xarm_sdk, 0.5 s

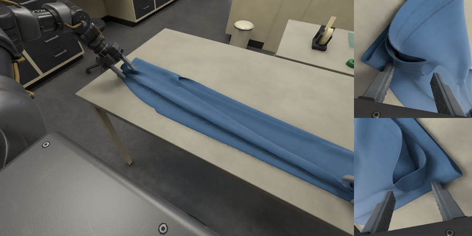R 448 -312 35, 26 52 -81, -49 -65 -58, 57. L 546 545 36, 26 -53 -81, 48 -66 58, 57. Base. Head 30 52. Camera 116 37 494, 53 31 -79, 50 -87 0
right.set_servo_cartesian([448.1, -312.4, 35.1, -144.3, 4.8, -33.3])
right.set_gripper_position(441)
left.set_servo_cartesian([545.6, 545.5, 36.0, 144.4, 4.7, 32.5])
left.set_gripper_position(440)
base.move(0.0, 0.0, 0.0)
head.move(30.0, 51.9)

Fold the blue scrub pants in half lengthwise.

right.set_servo_cartesian([444.6, -331.1, 50.6, -145.9, 6.7, -38.9])
right.set_gripper_position(461)
left.set_servo_cartesian([542.3, 566.2, 50.3, 146.1, 6.4, 38.2])
left.set_gripper_position(461)
